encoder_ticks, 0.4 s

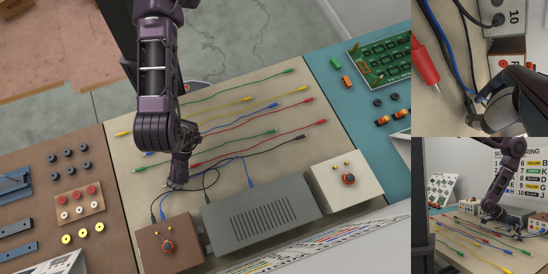R joints 41 75 -126 107 17 -80 130, 104 -489 17, -52 -33 -79, 53 -85 0, 9, tips 12 24 105, 13 55 105, 6 36 63, -8 34 56, -18 33 50. Torso joints 787. Base. Camera 299 -653 965, -12 34 -93, 98 21 -5
2514,2897,618,3260,2238,1140,3528,9,12,24,105,13,55,105,6,36,63,-8,34,56,-18,33,50,787,0,0,2048

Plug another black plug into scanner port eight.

2516,2885,624,3255,2256,1130,3521,9,12,24,105,13,55,105,6,36,63,-8,34,55,-17,33,50,787,0,0,2048
